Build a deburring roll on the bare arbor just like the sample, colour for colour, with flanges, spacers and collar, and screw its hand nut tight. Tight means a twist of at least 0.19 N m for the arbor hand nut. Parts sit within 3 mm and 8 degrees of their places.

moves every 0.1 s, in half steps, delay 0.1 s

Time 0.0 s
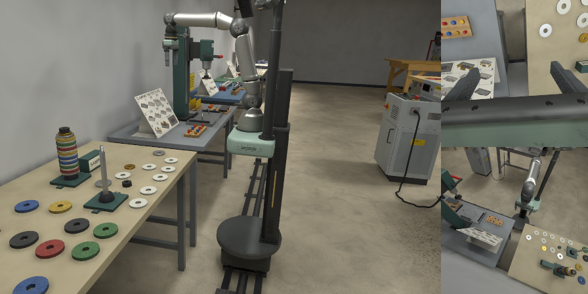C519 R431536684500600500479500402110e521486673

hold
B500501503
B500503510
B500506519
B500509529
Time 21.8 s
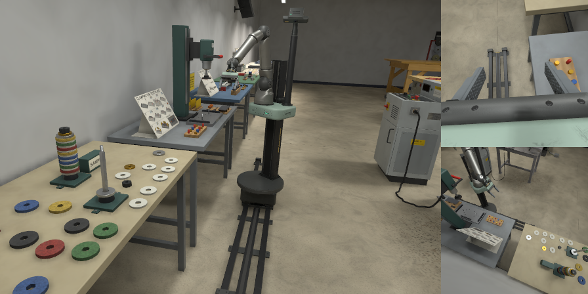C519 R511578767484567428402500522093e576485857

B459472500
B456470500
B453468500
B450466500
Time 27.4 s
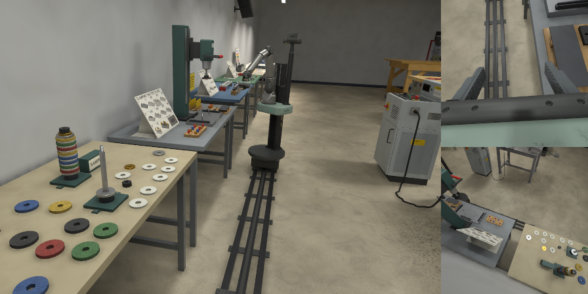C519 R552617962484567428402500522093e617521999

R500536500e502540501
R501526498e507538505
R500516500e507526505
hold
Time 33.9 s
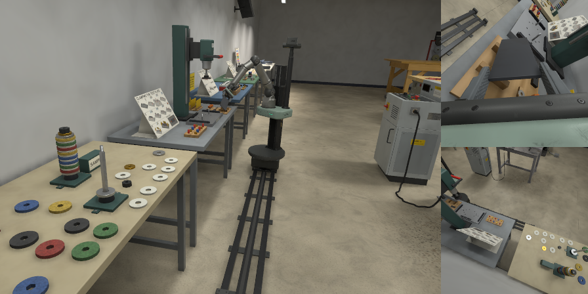C519 R514631969481531407435425488076e584545999

R503490499504490534500
R502490501505490536500
R504492501505490536500
R504492501504490534500
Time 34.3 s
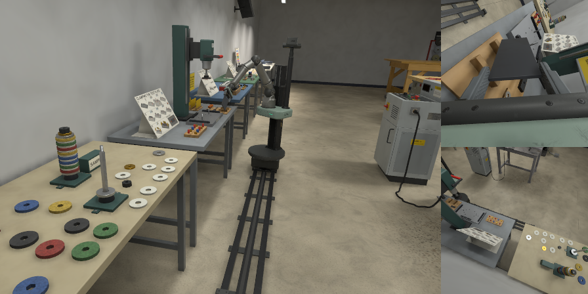C519 R515629969480531407458412479076e585544999

R504494501506490534500
R503494499506488534500
R503496499506488534500
R503490499504492527500
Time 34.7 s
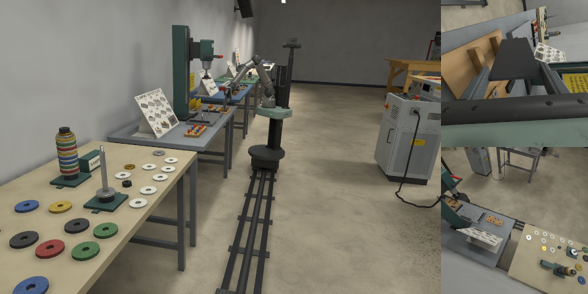C519 R515629969481531407485405472076e586544999

R502476501
R502458501499500502500
R503440499500500500500
R506426496503500499500
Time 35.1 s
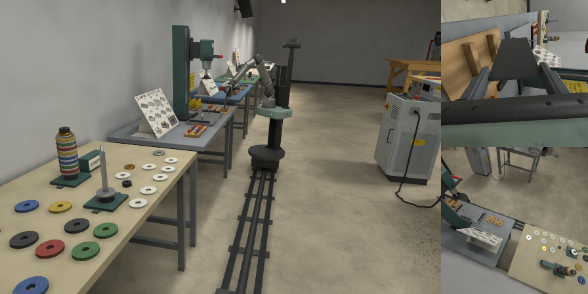C519 R516623969481534408493406467076e590542999

R509412493505500498500
R522408483509500499500
R538410470513500499500
R554420455515500495500
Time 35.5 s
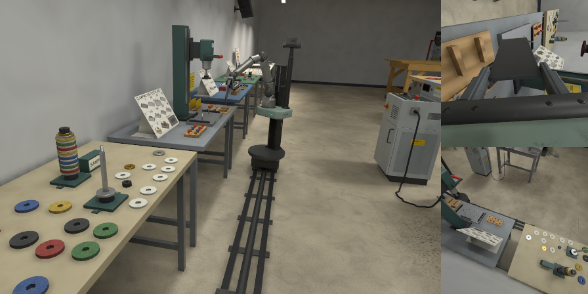C519 R519605966481545413491411456076e602535999

R567438444515500495500
R574458441514500497500
R573472440512500496500
R567482444508500495500
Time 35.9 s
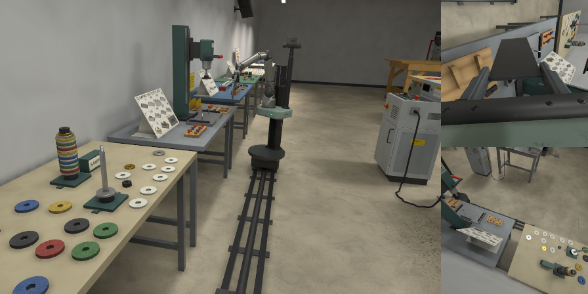C519 R534594954482560422488420442076e615532999

R557490451506500496500
R547492462503500499500
R534494473500500500500
R522494483498500499500
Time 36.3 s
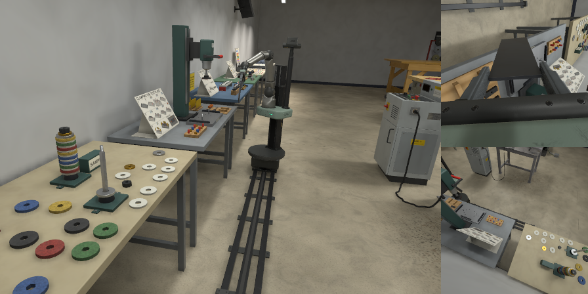C519 R546593944483566427486425436076e618531999

R509494493
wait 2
R502496501
B501500500
B503502500
